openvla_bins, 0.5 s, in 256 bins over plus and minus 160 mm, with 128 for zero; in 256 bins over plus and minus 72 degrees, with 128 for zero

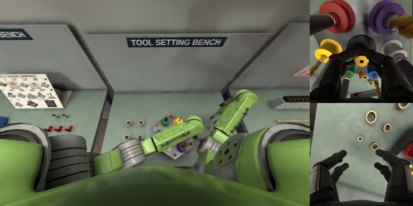R 443 103 730, 0 50 87, -87 43 -25, 67, tips 18 -41 147, 18 41 147, -18 41 147, -18 -41 147. L 149 212 720, -15 42 90, -50 75 -43, 0, tips 18 5 144, 18 -5 143, -18 -20 146, -18 22 147. Base. Head 0 60. Camera 869, 0 -50 -87

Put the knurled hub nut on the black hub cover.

128 128 128 128 128 128 136 128 128 128 128 128 128 128 128 128 128 128 128 129 133 138 128 128 128 0 128 128 128 128 128 128 128 128 128 128 128 128 128 128 128 128 128
